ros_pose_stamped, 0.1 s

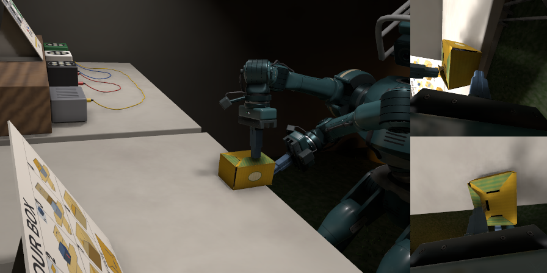R 552 -1 95, -1 20 -98, 2 -98 -20, 0. L 465 -33 17, 85 0 -53, -53 -1 -85, 0. Base. Camera 1059 760 474, -40 -85 -36, -92 39 9
right_pose: {position: {x: 0.5522, y: -0.0005, z: 0.0948}, orientation: {x: -0.995, y: -0.010, z: 0.002, w: 0.101}}
right_gripper: {position: 0.0000}
left_pose: {position: {x: 0.4649, y: -0.0335, z: 0.0174}, orientation: {x: -0.621, y: 0.616, z: -0.343, w: 0.343}}
left_gripper: {position: 0.0000}
base: {forward: 0.0000, left: 0.0000, turn_left: 0.000}

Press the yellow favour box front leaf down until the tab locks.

right_pose: {position: {x: 0.5528, y: -0.0024, z: 0.0948}, orientation: {x: -0.995, y: -0.010, z: 0.002, w: 0.101}}
left_pose: {position: {x: 0.4650, y: -0.0337, z: 0.0172}, orientation: {x: -0.621, y: 0.616, z: -0.343, w: 0.343}}
left_gripper: {position: 0.0001}
base: {forward: 0.0002, left: 0.0000, turn_left: 0.000}
